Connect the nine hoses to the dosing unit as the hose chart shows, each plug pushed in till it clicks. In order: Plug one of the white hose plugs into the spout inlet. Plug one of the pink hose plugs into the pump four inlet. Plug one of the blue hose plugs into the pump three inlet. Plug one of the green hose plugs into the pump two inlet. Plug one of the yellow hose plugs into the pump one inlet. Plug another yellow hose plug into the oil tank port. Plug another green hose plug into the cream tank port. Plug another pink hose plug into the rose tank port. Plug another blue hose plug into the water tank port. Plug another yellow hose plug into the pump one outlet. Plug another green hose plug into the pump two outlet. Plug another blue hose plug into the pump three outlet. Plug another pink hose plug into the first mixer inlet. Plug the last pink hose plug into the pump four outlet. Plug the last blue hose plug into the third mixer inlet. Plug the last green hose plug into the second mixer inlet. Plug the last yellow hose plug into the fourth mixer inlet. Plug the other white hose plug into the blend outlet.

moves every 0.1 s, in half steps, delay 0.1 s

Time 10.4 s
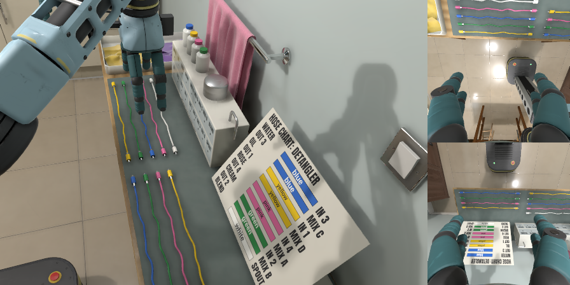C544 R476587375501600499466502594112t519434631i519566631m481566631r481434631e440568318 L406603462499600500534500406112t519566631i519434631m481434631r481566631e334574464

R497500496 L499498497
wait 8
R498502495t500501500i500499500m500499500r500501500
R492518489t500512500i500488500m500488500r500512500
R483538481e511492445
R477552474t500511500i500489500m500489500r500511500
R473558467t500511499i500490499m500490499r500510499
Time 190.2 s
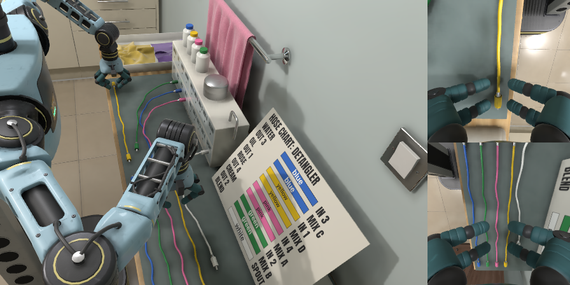C544 R493671372499600499594501534024t519480609i519520609m481520609r481480609e466616299 L421697520501600499406500467023t519520609i519481610m481480609r481520609e357600526

L498514499
L498514499
L498514499
L498512499
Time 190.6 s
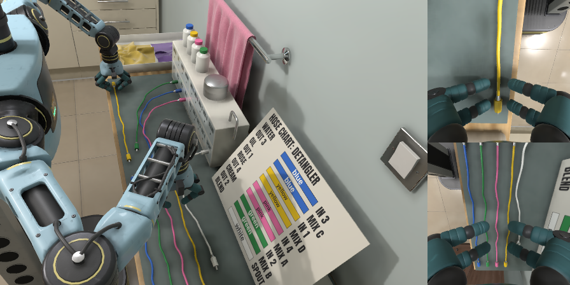C544 R493671372499600499594501534024t519480609i519520609m481520609r481480609e466616299 L420700520501600499406500467023t519520609i519481610m481480609r481520609e357601526

L498510499
L498506499
L498504499
L498504499
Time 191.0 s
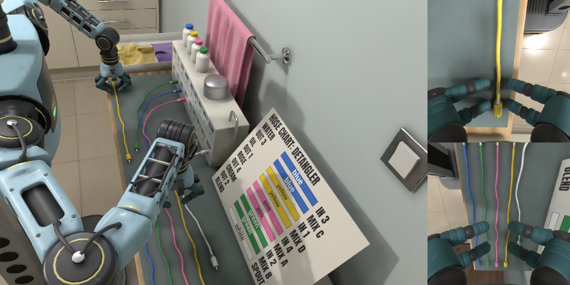C544 R493671372499600499594501534024t519480609i519520609m481520609r481480609e466616299 L420701520501600499406500467023t519520609i519481610m481480609r481520609e358602527

L498504499
L499504497
L499504497
L498500499
L498498499
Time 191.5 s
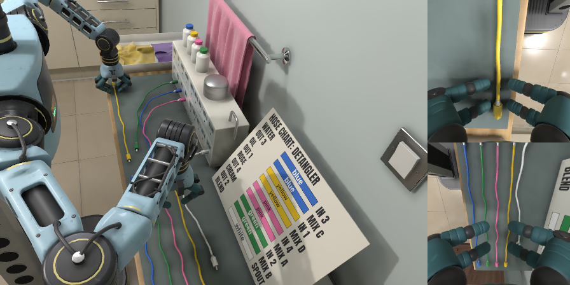C544 R493671372499600499594501534024t519480609i519520609m481520609r481480609e466616299 L420702520501600499406500467023t519520609i519481609m481480609r481520609e358603527

Li500500499
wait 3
Lt500498500i500502500m500502500r500498500
Lt500495500i500504500m500505500r500495500
hold
Lt500495500i500504500m500505500r500495500
Lt500495500i500504500m500505500r500495500
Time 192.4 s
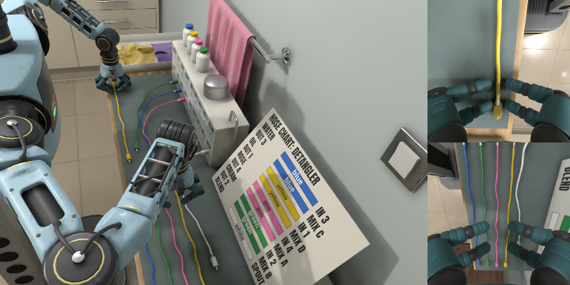C544 R493671372499600499594501534024t519480609i519520609m481520609r481480609e466616299 L420702520501600499406500467016t519516609i519484609m481484609r481517609e358602527

Lt500495500i500504500m500505500r500495500
Lt500495500i500504500m500501500r500498500
Lt500495500i500504501m500499500r500501500
Lt500495500i500504500
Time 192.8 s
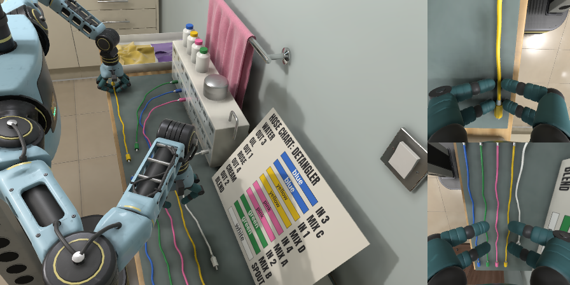C544 R493671372499600499594501534024t519480609i519520609m481520609r481480609e466616299 L420702520501600499406500467006t519510609i519488608m481487610r481513610e358602527

Lt500495500i500505500
Lt500495500i500505500
L499502497t500494500i500505500
Lt500498498i500503498m500502499r500498499
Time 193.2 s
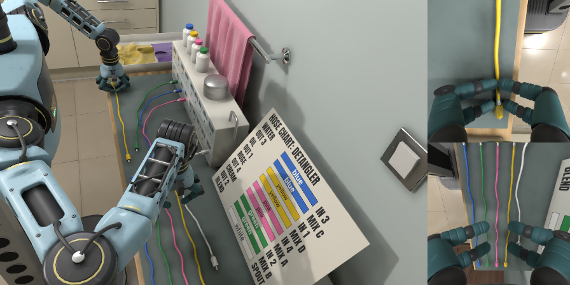C544 R493671372499600499594501534024t519480609i519520609m481520609r481480609e466616299 L420702520501600499406500467000t519506610i519491610m481486609r481515609e358602527

Lt500496496i500506495m500506497r500494497
hold
L498500499
hold
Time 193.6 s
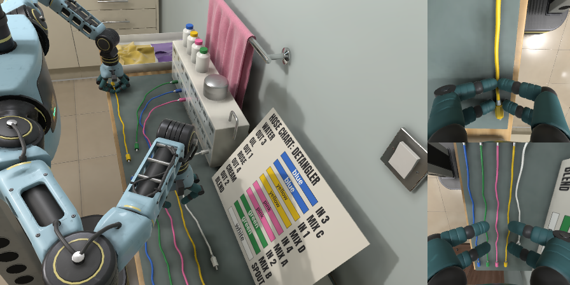C544 R493671372499600499594501534024t519480609i519520609m481520609r481480609e466616299 L420702520501600499406501467000t519505610i519491610m481488609r481513609e358603527

L498500499
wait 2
L499492497
L499486497
L499480497
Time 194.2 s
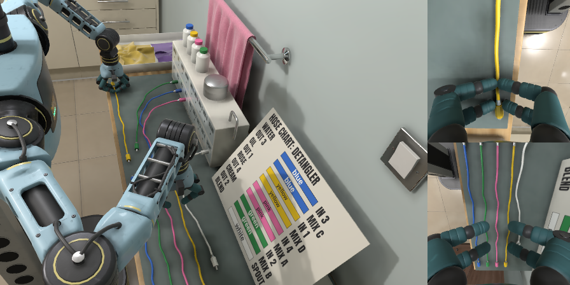C544 R493671372499600499594501534024t519480609i519520609m481520609r481480609e466616299 L420702520501600499406500467000t519505610i519491610m481488609r481513609e358602527

L499478497
L500480496
L500482496
L499486497499500502500
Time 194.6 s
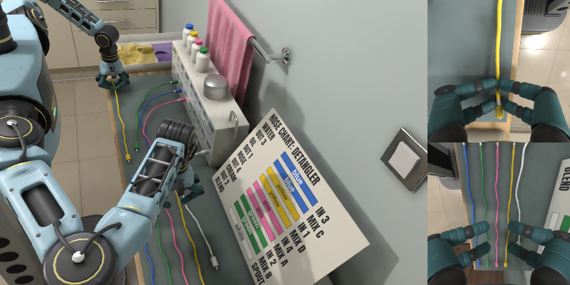C544 R493671372499600499594501534024t519480609i519520609m481520609r481480609e466616299 L420698519501600499406501467000t519505610i519491610m481488609r481513609e357600526

L500486500
L502488501500502500500
L504488502500504500500
L504488502500508500500
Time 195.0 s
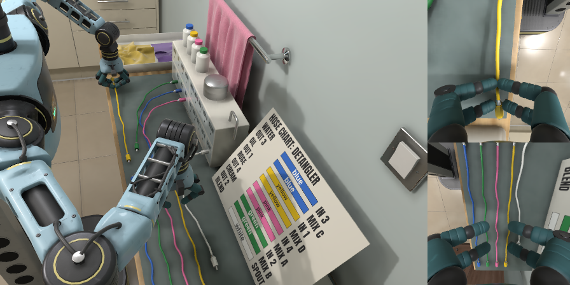C544 R493671372499600499594501534024t519480609i519520609m481520609r481480609e466616299 L421696519500600499405500467000t519505610i519491610m481488609r481513609e357600526

L505488504500510500500
L506488505500512500500
L510488507500516500500
L512488508502518501500
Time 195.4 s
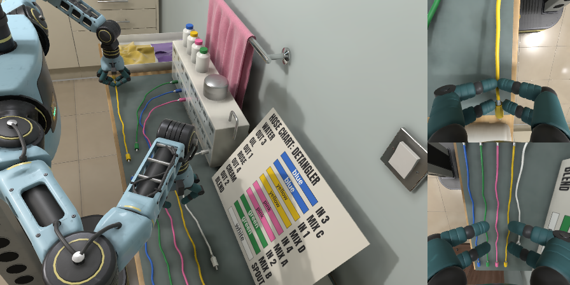C544 R493671372499600499594501534024t519480609i519520609m481520609r481480609e466616299 L422694520500600498404500473000t519505610i519491610m481488609r481513609e357599526

L515488510502522501500
L517488510502526501500
L521488512501530498500
L522490510501532498500
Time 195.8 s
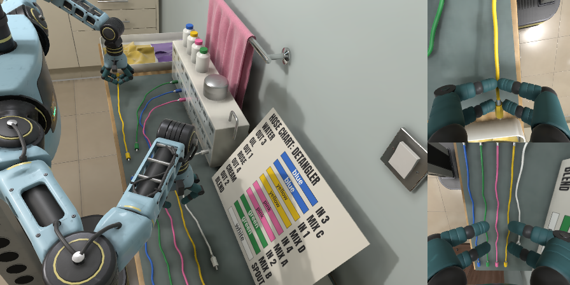C544 R493671372499600499594501534024t519480609i519520609m481520609r481480609e466616299 L425692522499600499401499487000t519505610i519491610m481488609r481513609e358601526

L523490511501534498500
L525490512502536501500
L527490513502540501500
L528492516503540499500
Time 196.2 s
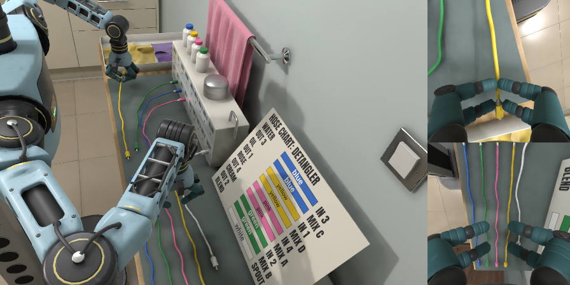C544 R493671372499600499594501534024t519480609i519520609m481520609r481480609e466616299 L429691524500600500400500507000t519505610i519491610m481488609r481513609e359604527

L526496515501540498500
L525498512501538498500
L524498509500536500500
L523500507502538501500
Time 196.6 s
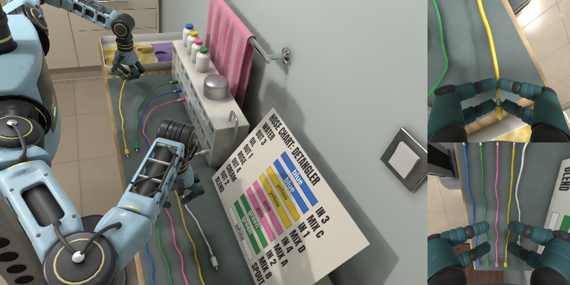C544 R493671372499600499594501534024t519480609i519520609m481520609r481480609e466616299 L434690527500600500405500530000t519505610i519491610m481488609r481513609e362609529

L523500509503540499500
L521502508501544498500
L519502507501544498500
L519504507500546500500
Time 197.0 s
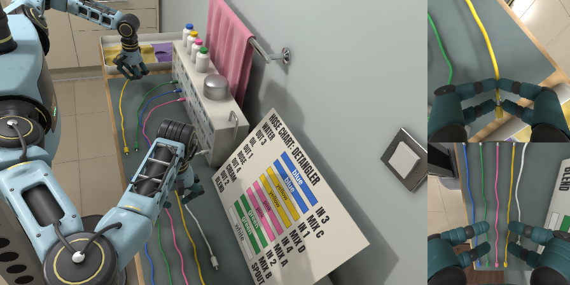C544 R493671372499600499594501534024t519480609i519520609m481520609r481480609e466616299 L438690529500600500415500553000t519505610i519491610m481488609r481513609e365614529

L519504507500546500500
L519504507500546500500
L519504507501546498500
L519504507501544498500
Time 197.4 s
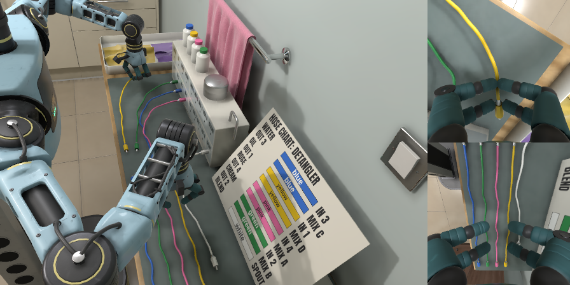C544 R493671372499600499594501534024t519480609i519520609m481520609r481480609e466616299 L442691530500600500432500574000t519505610i519491610m481488609r481513609e367618530

L519504507501542498500
L519502507500538500500
L519502507500534500500
L519502507502530501500
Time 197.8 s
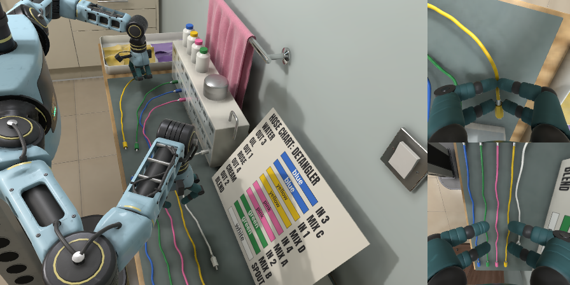C544 R493671372499600499594501534024t519480609i519520609m481520609r481480609e466616299 L446692532500600500453501588000t519505610i519491610m481488609r481513609e370622530

L519504507503528499500
L518504509501524498500
L518502509501520498500
L518500509500516500500
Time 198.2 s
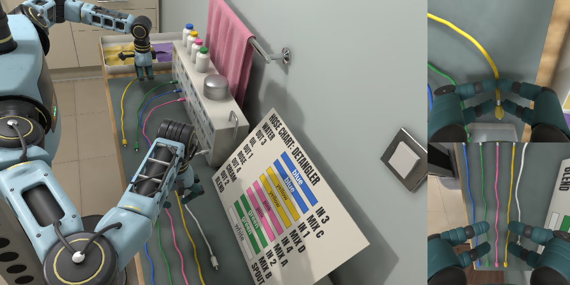C544 R493671372499600499594501534024t519480609i519520609m481520609r481480609e466616299 L449693533500600500467500595000t519505610i519491610m481488609r481513609e373625530

L519500507500514500500
L519500507500510500500
L519500507501508498500
L519500507501506498500
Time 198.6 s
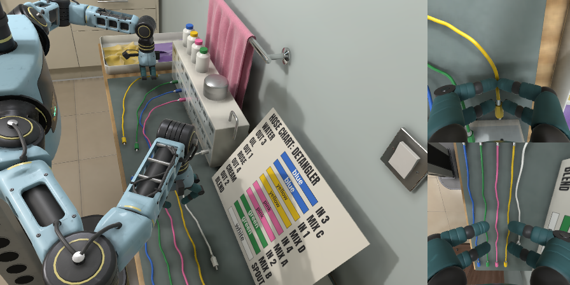C544 R493671372499600499594501534024t519480609i519520609m481520609r481480609e466616299 L453693535500600500475500597000t519505610i519491610m481488609r481513609e376628529

L517500506
L517500506
L517498506
L520498505
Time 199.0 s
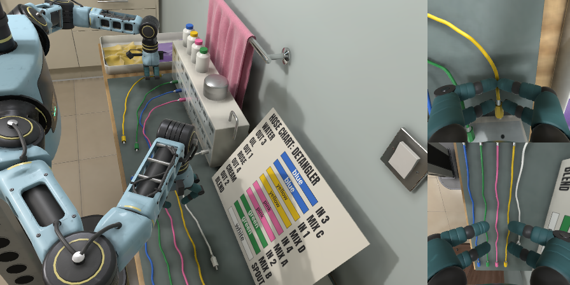C544 R493671372499600499594501534024t519480609i519520609m481520609r481480609e466616299 L456693536501600500477500597000t519505610i519491610m481488609r481513609e379630529

L522498506
L522498506
L522498506
L520498505
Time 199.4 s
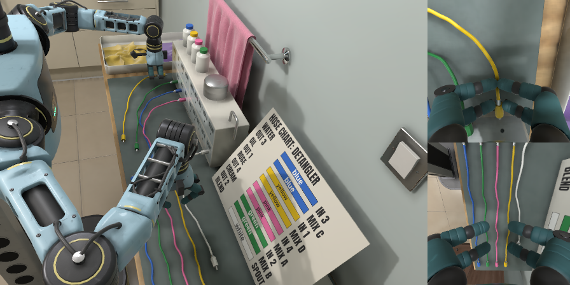C544 R493671372499600499594501534024t519480609i519520609m481520609r481480609e466616299 L460693537501600500477501597000t519505610i519491610m481488609r481513609e383633528

L518498504
L512498503
hold
hold
